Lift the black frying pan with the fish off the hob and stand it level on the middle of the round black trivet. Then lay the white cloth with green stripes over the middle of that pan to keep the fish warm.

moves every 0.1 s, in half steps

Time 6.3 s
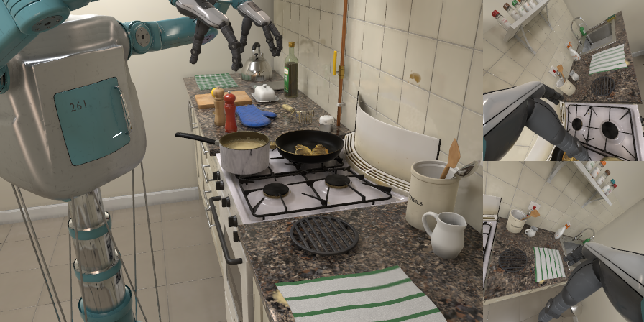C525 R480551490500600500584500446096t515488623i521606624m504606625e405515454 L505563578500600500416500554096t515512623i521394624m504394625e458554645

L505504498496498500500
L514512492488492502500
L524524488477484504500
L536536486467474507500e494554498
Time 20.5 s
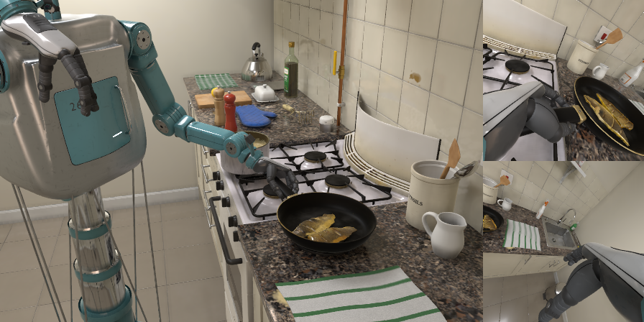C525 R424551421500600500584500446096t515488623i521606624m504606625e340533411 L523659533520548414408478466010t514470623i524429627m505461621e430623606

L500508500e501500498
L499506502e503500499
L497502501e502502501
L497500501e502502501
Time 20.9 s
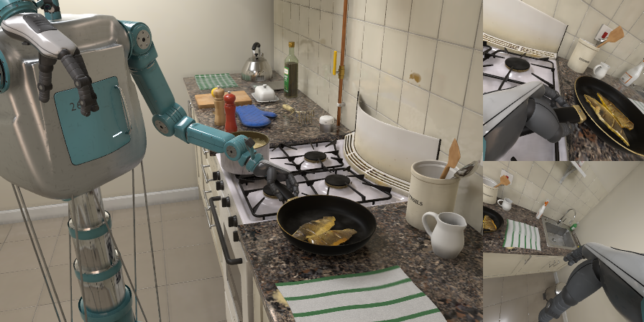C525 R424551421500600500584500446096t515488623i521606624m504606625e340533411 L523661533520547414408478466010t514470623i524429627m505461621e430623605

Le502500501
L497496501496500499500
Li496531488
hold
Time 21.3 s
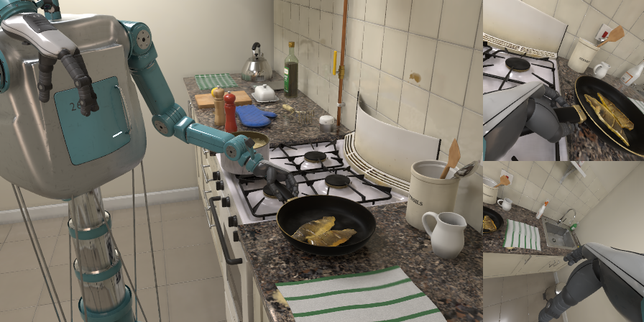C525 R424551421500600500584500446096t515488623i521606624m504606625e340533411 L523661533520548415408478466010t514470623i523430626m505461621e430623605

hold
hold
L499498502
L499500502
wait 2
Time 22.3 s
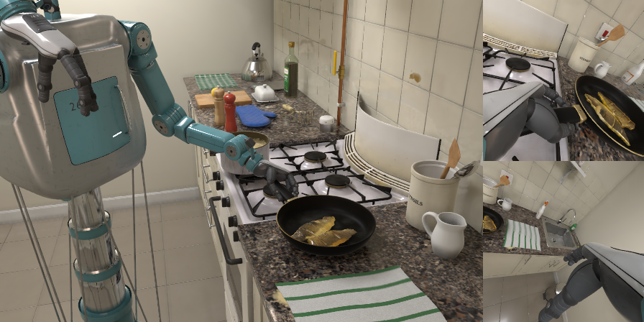C525 R424551422500600500584500446096t515488623i521606624m504606625e340533411 L523661533520549415408478466012t513472623i522429626m505460620e430623605

Lt500502500i501498500m501497501
Lt500502500i501498500m501497501
L498502499t501505500i500496500m501491502
Lt502511501i499492499m502476504
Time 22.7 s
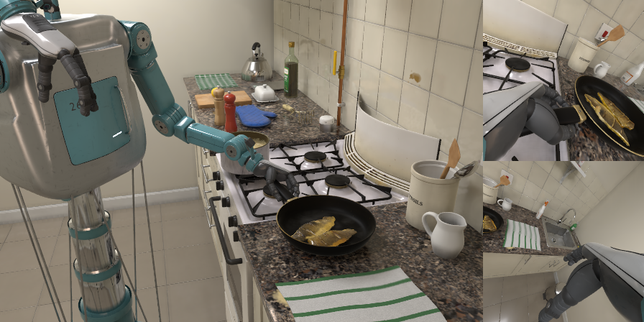C525 R424551422500600500584500446096t515488623i521606624m504606625e340533411 L523661533520548415408478466022t514476623i523425626m506453622e430623605

Lt501515501i499489499m499458504
Lt501510501i499493499m499473502
Lt500503500i499499500m497487500
Li499503500m498499500
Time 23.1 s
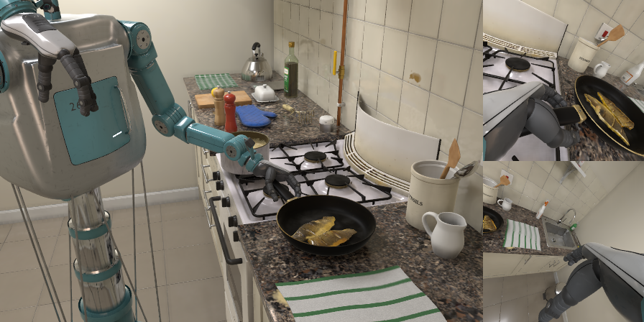C525 R424551422500600500584500446096t515488623i521606624m504606625e340533411 L523661533520549415408478466053t515487624i522417625m505421625e430623605

L500498500i499504500
L500482500
L501466498
L503454497
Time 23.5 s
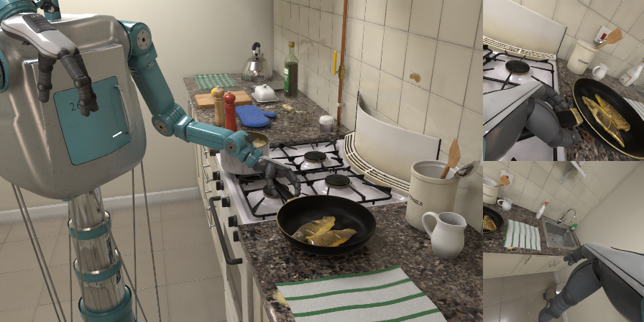C525 R424551422500600500584500446096t515488623i521606624m504606625e340533411 L523657533520548415408478466051t515486624i521420625m504421625e430623605

L505446493e510496508
L510430487
L511420483
L508428484
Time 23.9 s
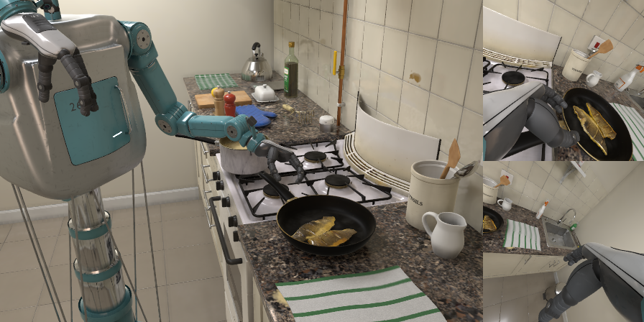C525 R424551422500600500584500446096t515488623i521606624m504606625e341533411 L525641531520548415409478466051t515486624i521420625m504421625e432622605

L507446488
L505470493
hold
hold
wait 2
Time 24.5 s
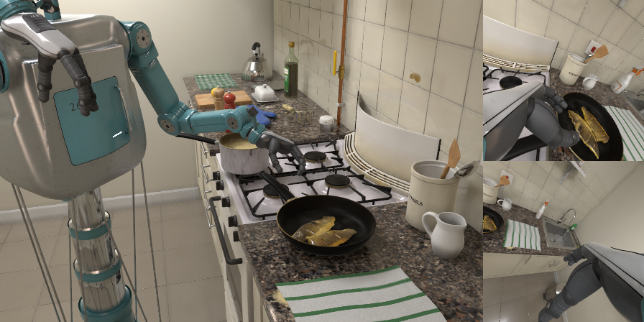C525 R424551422500600500584500446096t515488623i521606624m504606625e341533411 L525636529520548415408478466051t515486624i521420625m504421625e435622604

hold
L503500499
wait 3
L499500497
L498500488499502502500
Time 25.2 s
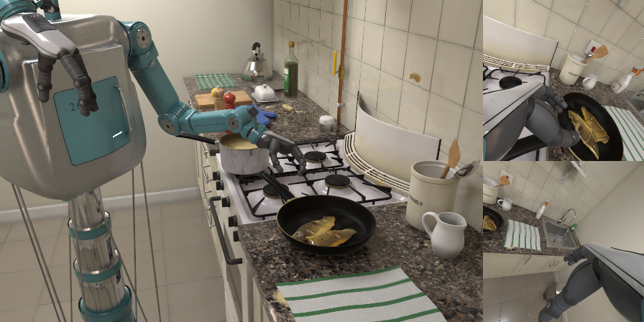C525 R424551422500600500584500446096t515488623i521606624m504606625e340533411 L526636529520548415408478466051t515486624i521420625m504421625e435622604

L496500473499506502500
L495500453501512503500
L490496432500516504500
L487492413500520504500
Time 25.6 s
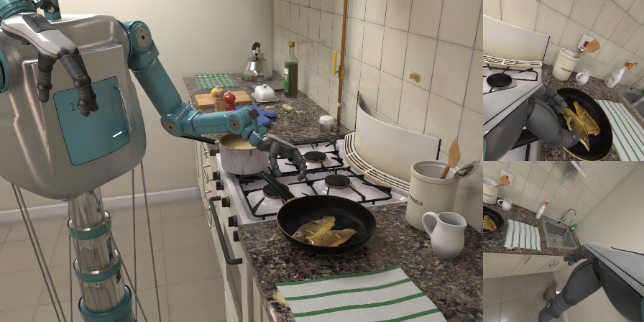C525 R424551422500600500584500446096t515488623i521606624m504606625e340533411 L524636519512549413407476473051t515486624i521420625m504421625e439621600

L481486396503526503500
L474480385506532502500e554482446
L467474375508536501500e558474439
L460468372512538498500e559466431
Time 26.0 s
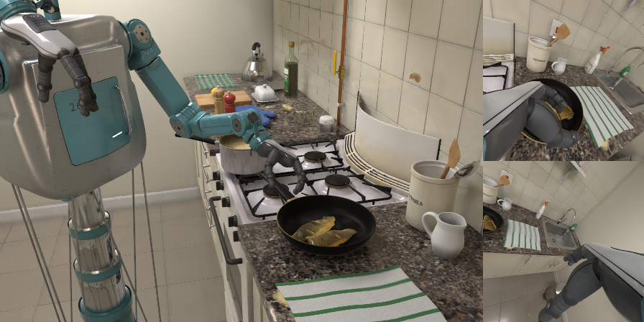C525 R424551422500600500584500446096t515488623i521606624m504606625e341533411 L518632495492552415403475494051t515486624i521420625m504421625e449618588

L454462372515542495500e559458426
L449456377518544492500e560448423
L448452385522544487500e558436424
L451452399524544484500e555426425
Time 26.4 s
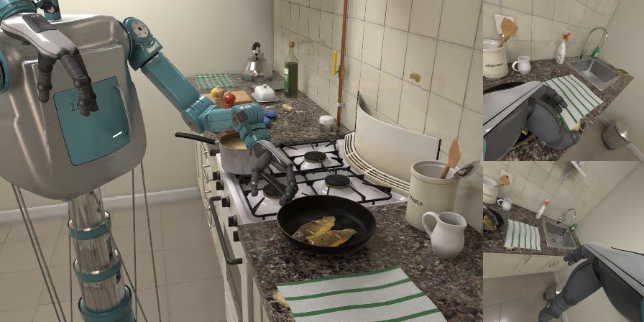C525 R424551421500600500584500446096t515488623i521606624m504606625e341533411 L507624470471563428404480521051t515486624i521420625m504421625e462607571

L456452416528542479500e549420429
L464452432531538476500e544414431
L476450447534534475500e538408437
L489450463534530473500e529406443
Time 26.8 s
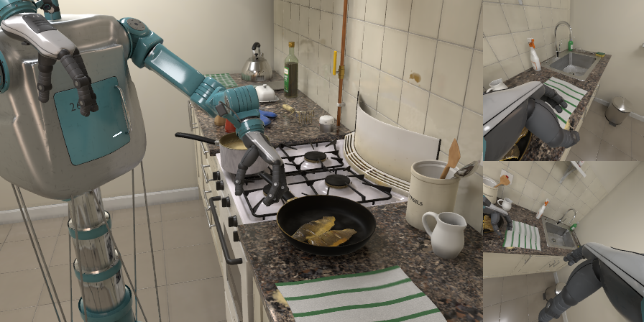C525 R424551421500600500584500446096t515488623i521606624m504606625e341533411 L499615455466582454411488544051t515486624i521420625m504421625e471589557

L501448477533524472500e522406450
L511446487531520471500e516408459
L519446497529514470500e509414465
L523446502527510474500e503420471
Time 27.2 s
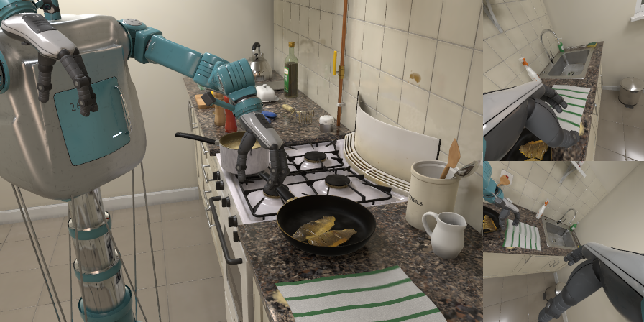C525 R424551422500600500584500446096t515488623i521606624m504606625e341533411 L501604453480596479417495555051t515486624i521420625m504421625e475570547

L525446508524506477500e500428478
L526450510521504480500e497440481
L522456509515504482500e497448486
L519466507512502485500
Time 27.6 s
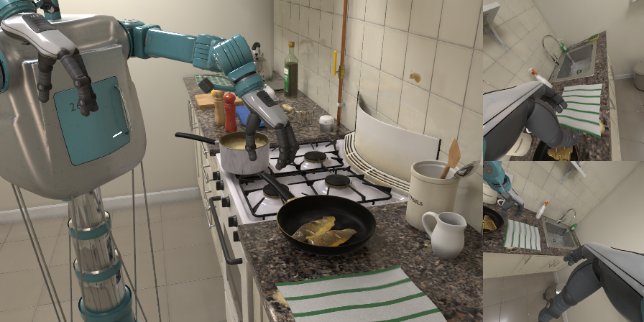C525 R424551422500600500584500446096t515488623i521606624m504606625e341533411 L506595455493600494418498557051t515486624i521420625m504421625e474556543

L512476507508500490500
L507488505
L502496501
hold
